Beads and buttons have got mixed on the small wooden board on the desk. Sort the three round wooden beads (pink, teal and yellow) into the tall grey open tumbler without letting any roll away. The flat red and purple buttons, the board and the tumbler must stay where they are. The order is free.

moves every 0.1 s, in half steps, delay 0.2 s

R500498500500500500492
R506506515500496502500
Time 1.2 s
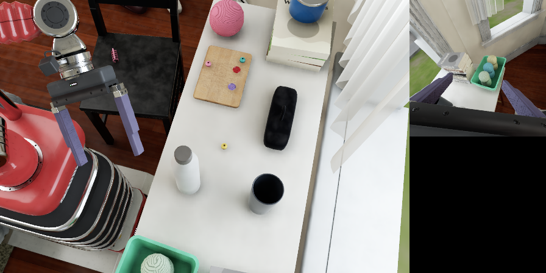C567 R449680310526559424408539498128

R515522535499488502480
R526540561497478505500
R535552582496470507470
R540560593496466509500
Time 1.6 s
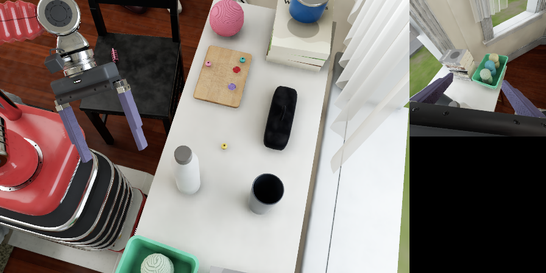C567 R452685316531559425408537490117

R543560596496462509476
R541560595496460509500
R540556591496460509484
R537556588496460509500
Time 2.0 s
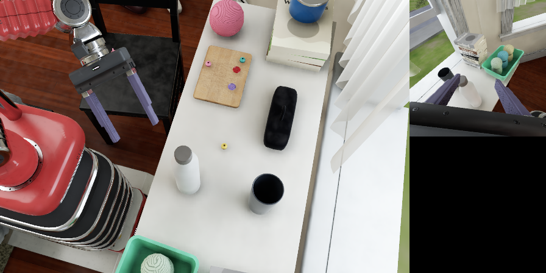C567 R462699338547559434412529463080

R537554588496460509488
R534554586496460509500
R536552584496460509488
R533552582496460509500
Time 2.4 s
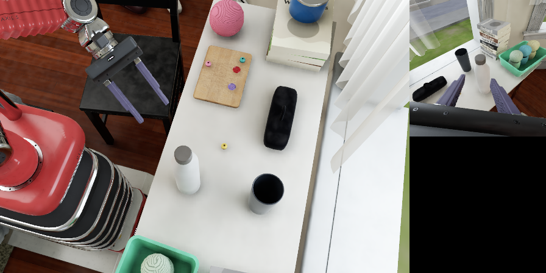C567 R468710353558560445422522442063

R533552582496460509489
R533552582496460509500
R533550582496460509491
R532552585496460509500
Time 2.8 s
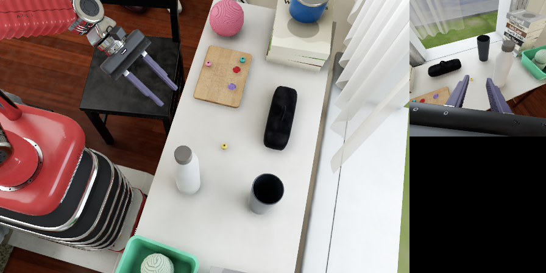C567 R475721370567562459439515422044

R532552585496460509500
R534554584496460509500
R533554582496460509500
R532558585496460509500
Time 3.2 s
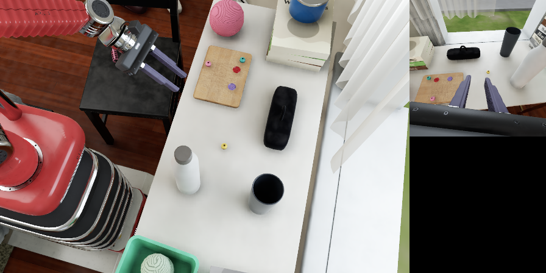C567 R483734389571567478464508407036

R533560589496460509500
R535562590496460509500
R536564592496460509500
R537570590496460509500
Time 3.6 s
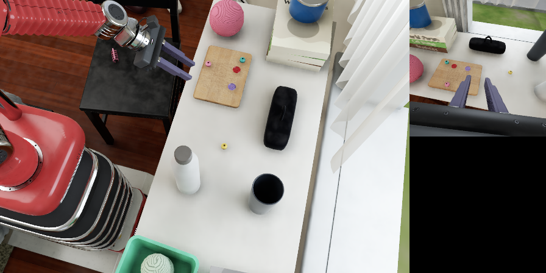C567 R489747407570571495490503401036

R537572590496462509500
R536568577498468507500
R531560564499478504500
R525548543500488502500
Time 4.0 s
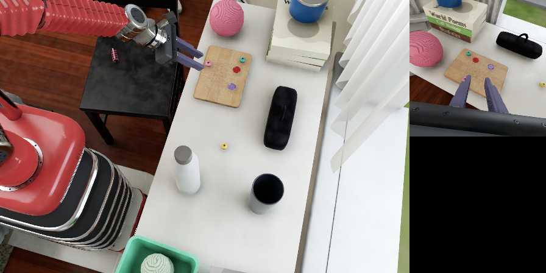C567 R495761422565575508512500401036

R519534526500494500500
R513518511
R505506503
hold
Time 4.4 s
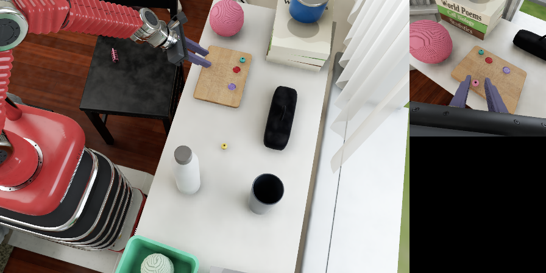C567 R499769428564576511517499402036

hold
hold
hold
hold
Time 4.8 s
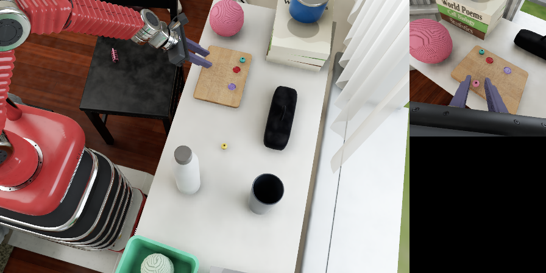C567 R500769428564576511518500402036

R500494500
hold
hold
hold
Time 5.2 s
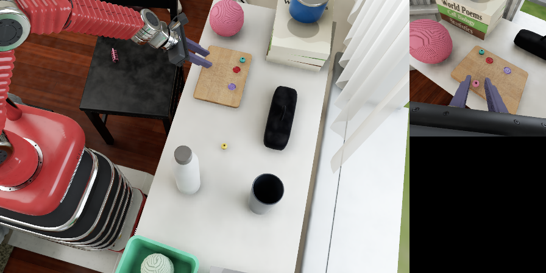C567 R500769428564576511518500402036

R503510503
R505522505
R508528506
R507524504500500500480
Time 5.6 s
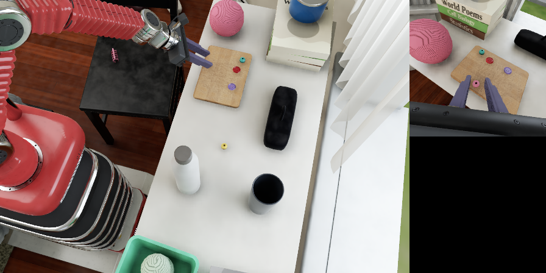C567 R500771429564576511518500402036

R507516502
R504508499
hold
hold
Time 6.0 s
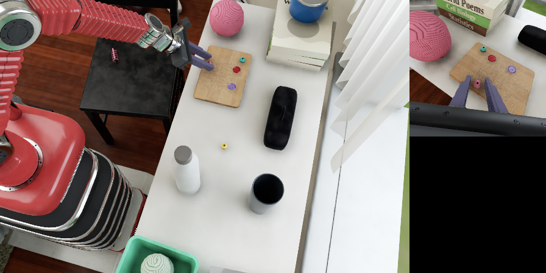C567 R502776429564576511518500402031

hold
hold
hold
hold
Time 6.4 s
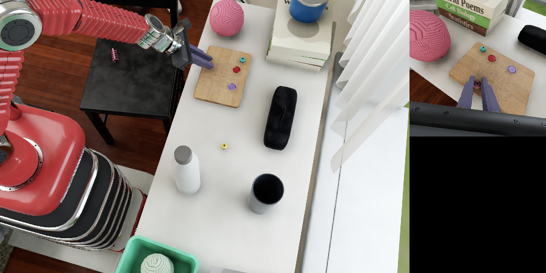C567 R502776429564576511518500402018

R500482500
R501464496
R507446478
R513438455
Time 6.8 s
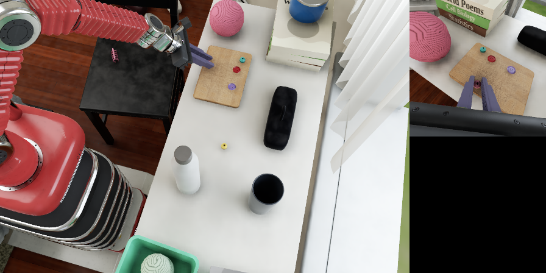C567 R502773429564576511518500402018

R522436432
R530440416
R534444405
R534448400
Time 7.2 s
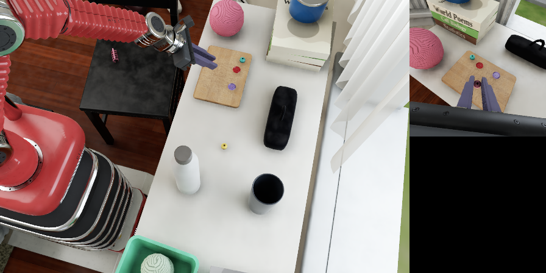C567 R507759414564576511518500402018

R533456401
R533460403500502502500
R532464407500508508500
R529466410501512512500
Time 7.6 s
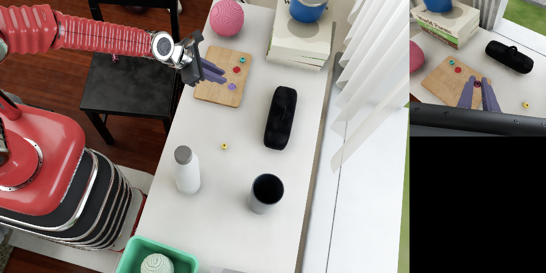C567 R512752396564576512517501401018

R526468409502516516500
R528468400503520520500
R531468395503522522500
R531470393504522524500
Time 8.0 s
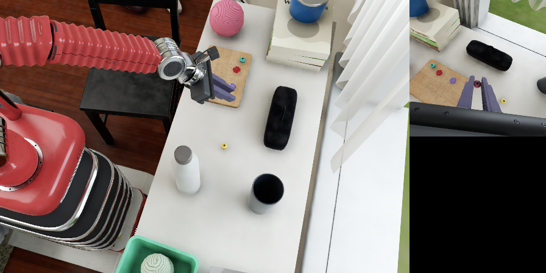C567 R519745374554584506504504400018

R531470393504524524500
R531470393502524524500
R531472393502524524500
R531472393504524524500
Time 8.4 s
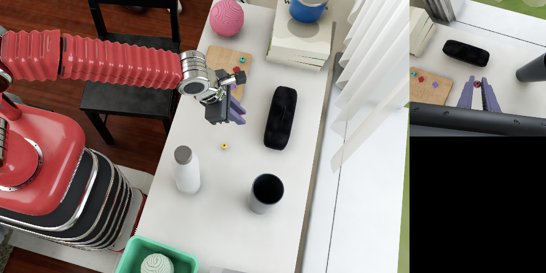C567 R524740355542591502489507401018

R531472393504524524500
R531474393502524524500
R530476398502522522500
R527478402503520518500
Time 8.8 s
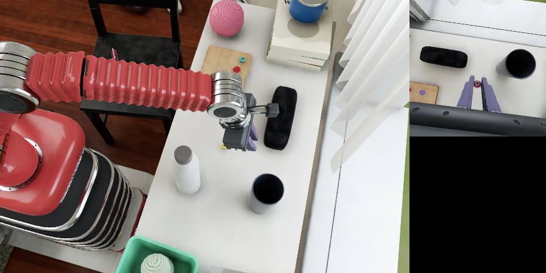C567 R531735333526597499471506404018

R525478411502516516500
R523484422501514512500
R521488435501510510500
R514490451
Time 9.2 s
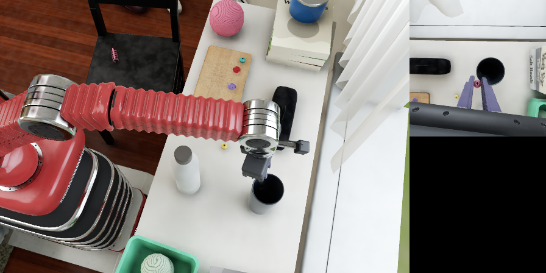C567 R536732315514599499459504409018

R509494469
R505494486
hold
hold
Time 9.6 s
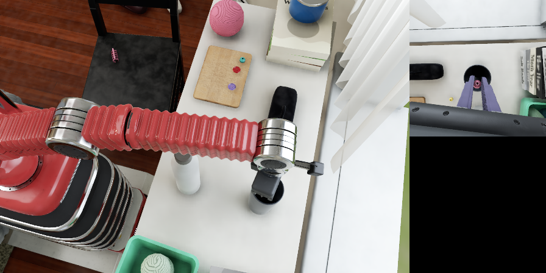C567 R538731307511599499457503410018

hold
hold
R497522505501502506500
R496550507501502510500
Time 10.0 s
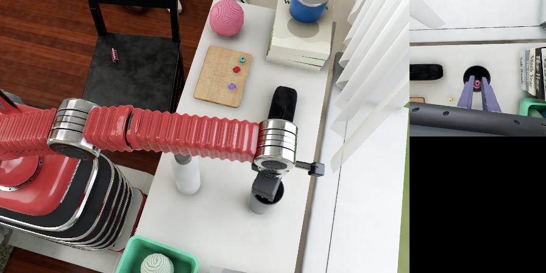C567 R538731307511599498457503410018

R498578507501500512500
R499582502501500510500
R500594500502500510500
R498592500502500508500
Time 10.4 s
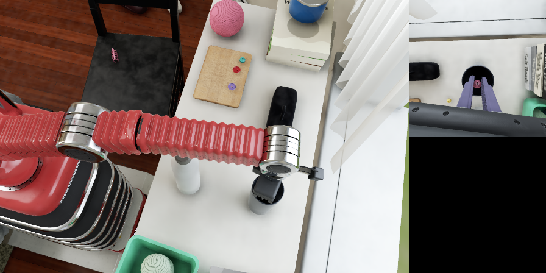C567 R538747308503600499456500410018

R498584500
R500570500500500502504
R500546500
R500526500
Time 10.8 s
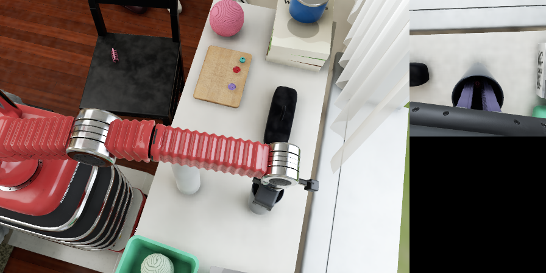C567 R537764308499600500456500410018

R498508500
hold
hold
hold
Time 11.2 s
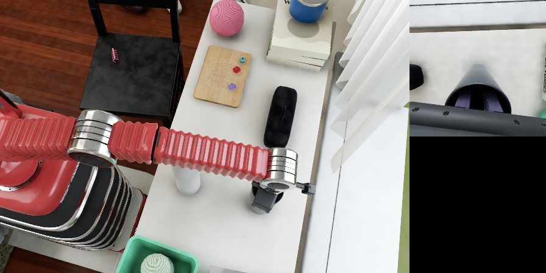C567 R537767308500600500456500410022

hold
hold
hold
hold
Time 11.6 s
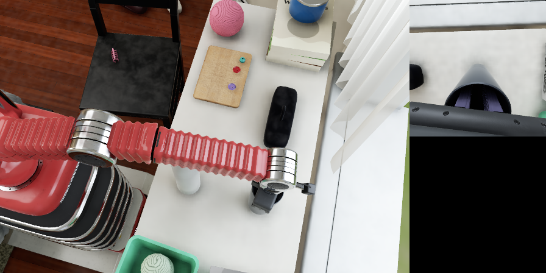C567 R537767308500600500456500410022

R500468500
R498436500
R498404500499500496500
R498390500499500494500
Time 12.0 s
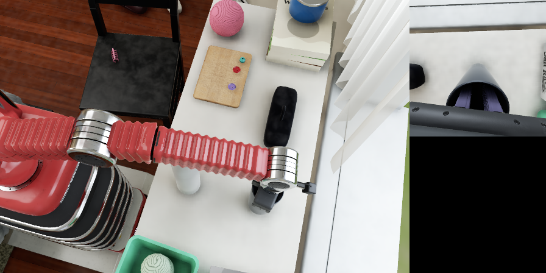C567 R537759308500600500456500410022

R495380505498500490500
R492390510498500490500
R484420525497500488500
R478460536498500490500
